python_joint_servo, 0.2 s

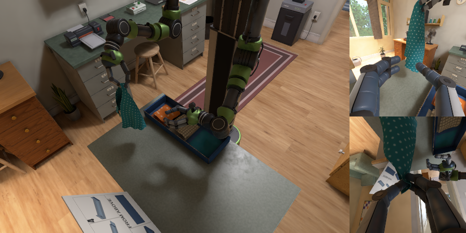R joints -8 7 112 19 -62 -143, 590 3 381, 18 68 -71, -98 21 -5, 0, tips 0 -6 146, 12 4 147, -12 4 148. L joints 22 -2 77 79 -106 -17, 502 161 233, 69 -72 -7, -72 -69 -4, 32, tips 0 25 146, 12 -23 147, -12 -24 146. Torso joints 839. Base. Camera 848 657 950, -39 -51 -77, -74 67 -7
right.servo_j([-0.143, 0.128, 1.958, 0.330, -1.087, -2.490])
right.gripper.move(0.000)
right.move_thumb(0.000, -0.006, 0.146)
right.move_index(0.012, 0.004, 0.147)
right.move_middle(-0.012, 0.004, 0.148)
left.servo_j([0.384, -0.040, 1.338, 1.383, -1.850, -0.304])
left.gripper.move(0.032)
left.move_thumb(0.000, 0.025, 0.146)
left.move_index(0.012, -0.023, 0.147)
left.move_middle(-0.012, -0.024, 0.146)
torso.move(0.839)
base.move(0.000, 0.000, 0.000)

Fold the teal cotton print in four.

right.servo_j([-0.118, 0.172, 1.912, 0.510, -1.165, -2.672])
right.move_thumb(0.000, 0.005, 0.141)
right.move_index(0.012, -0.004, 0.144)
right.move_middle(-0.012, -0.006, 0.144)
left.servo_j([0.386, -0.040, 1.335, 1.386, -1.851, -0.304])
left.move_thumb(0.000, 0.026, 0.146)
left.move_index(0.012, -0.024, 0.147)
left.move_middle(-0.012, -0.025, 0.146)
